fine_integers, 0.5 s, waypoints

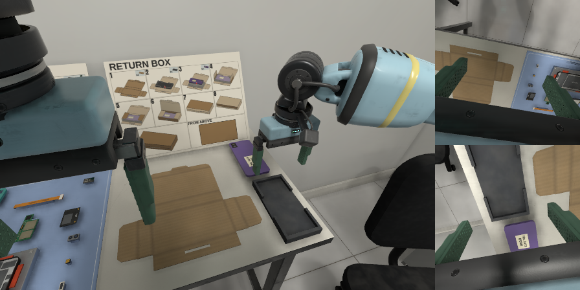R 543 -257 108, 0 0 -100, -3 100 0, 110. L 359 72 275, 0 0 -100, 0 100 0, 110. Base. Camera 223 -22 444, 77 -20 -61, -25 -97 0
54310,-25709,10830,547,-31403,31,11000,35853,7174,27465,26,-31411,26,11000,0,0,0

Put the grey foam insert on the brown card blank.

54479,-26009,3933,549,-31411,14,11000,35857,7174,27461,28,-31409,24,11000,12,-6,0
